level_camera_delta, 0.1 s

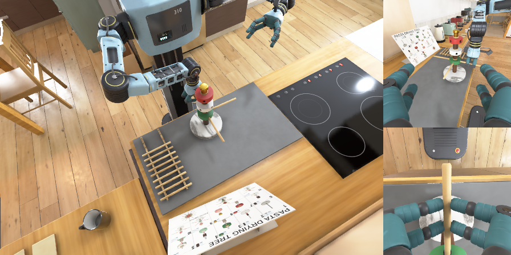R -57 813 609, 2 100 3, 90 -3 44, 5, tips 19 -11 108, 19 11 108, -19 11 108, -19 -11 108. L 250 592 757, -60 27 -76, -78 4 62, 100, tips 19 58 131, 19 -58 131, -19 -58 131, -19 58 131. Base. Camera 939, -8 88 47, 100 9 0

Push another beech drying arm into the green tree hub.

R502500497500500500495t500502499i500496497m500497498r500503498 L500500500500500500501t500500500i500500500m500500500r500500500 B500500500
